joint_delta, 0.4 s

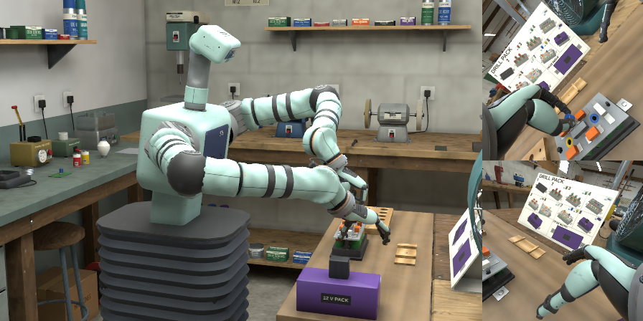R joints 64 77 -60 100 -95 43 -159, 559 -235 98, -9 50 -86, 99 17 0, 81, tips 13 -10 103, 18 89 104, 3 90 105. L joints 110 30 -93 98 90 -88 126, 511 -46 110, 0 0 -100, -100 -1 0, 2, tips 15 -28 104, 17 -47 106, 5 -38 53. Torso joints 230. Base. Camera 727 -1658 542, -31 93 -18, 95 31 0

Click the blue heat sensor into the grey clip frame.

R501499500500499500501500t500500500 L496450497468493498521498t502485495i499516493m500500500 B500500500
